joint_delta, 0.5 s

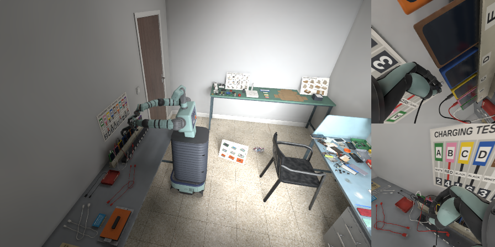R joints 109 3 -61 53 91 -61 99, 518 298 1137, -23 68 -70, 97 20 -12, 0, tips 15 34 91, 16 44 91, 5 38 54. L joints 95 27 -104 59 70 -111 74, 672 248 961, -1 95 -31, -100 -1 1, 1, tips 13 -32 104, 18 -46 105, 3 -45 105. Torso joints 235. Base. Camera -325 1643 2147, 18 -81 -55, -98 -21 -1

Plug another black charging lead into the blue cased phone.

R501497502492503500494500t501503498i501497499m500500500 L500496501494499503496499t502481492i499511495m501507497 B500500500
